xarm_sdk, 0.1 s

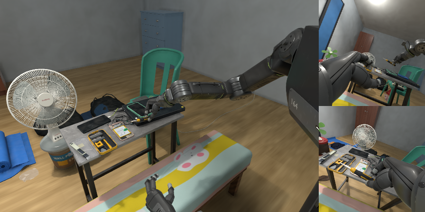R 552 -280 135, 35 21 -91, 66 -75 8, 2, tips 13 29 104, 15 50 106, 5 38 52, -9 36 47, -18 35 43. L 458 14 96, -1 -97 -24, -89 12 -45, 35, tips 13 -15 105, 20 -63 105, 5 -63 105, -8 -34 56, -18 -32 50. Camera 416 414 602, 11 -86 -50, -99 -12 0
right.set_servo_cartesian([552.4, -279.9, 135.3, 175.1, -23.8, 43.1])
right.set_gripper_position(25)
right.move_thumb(13.0, 29.0, 104.1)
right.move_index(14.6, 50.1, 105.5)
right.move_middle(5.3, 37.8, 52.4)
right.move_ring(-8.7, 35.6, 46.9)
right.move_little(-18.2, 34.8, 42.8)
left.set_servo_cartesian([457.7, 13.8, 96.3, -118.3, -59.4, -156.0])
left.set_gripper_position(374)
left.move_thumb(12.8, -15.0, 104.6)
left.move_index(19.8, -62.8, 105.3)
left.move_middle(5.2, -63.3, 105.3)
left.move_ring(-8.5, -33.7, 55.6)
left.move_little(-17.7, -32.4, 50.4)

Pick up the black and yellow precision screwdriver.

right.set_servo_cartesian([550.7, -219.6, 160.3, 172.6, -31.8, 46.3])
right.set_gripper_position(0)
right.move_thumb(15.6, 43.9, 98.4)
right.move_index(16.1, 35.3, 99.6)
right.move_middle(5.2, 37.3, 52.7)
right.move_ring(-9.0, 35.9, 46.6)
right.move_little(-17.9, 34.8, 42.8)
left.set_servo_cartesian([465.3, -2.7, 109.7, -118.1, -47.9, -153.2])
left.set_gripper_position(358)
left.move_thumb(12.8, -15.3, 104.6)
left.move_index(19.8, -62.5, 105.2)
left.move_middle(5.2, -62.6, 105.3)
left.move_ring(-8.6, -33.9, 55.5)
left.move_little(-17.7, -33.3, 49.4)
